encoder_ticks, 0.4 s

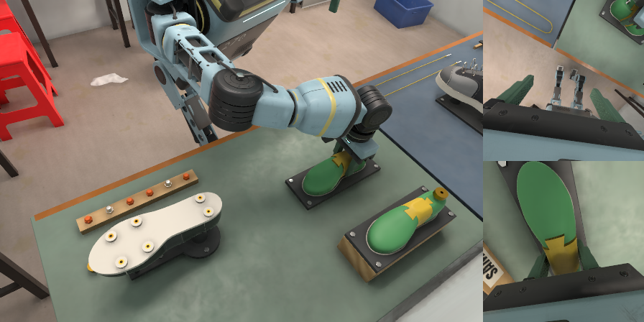R joints 126 20 -102 81 -85 80 -12, 576 -93 36, 0 0 -100, -95 30 0, 48. L joints 139 31 -60 118 -56 115 -81, 342 129 322, 0 0 -100, 0 -100 0, 110. Torso joints 330. Base. Camera 735 -699 738, -40 47 -79, 72 70 5
3480,2279,885,2972,1082,2956,1908,48,3632,2399,1369,3387,1410,3358,1123,110,330,0,0,2048

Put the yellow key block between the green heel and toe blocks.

3476,2278,883,2972,1079,2952,1910,65,3632,2400,1369,3387,1410,3358,1123,110,330,0,0,2048
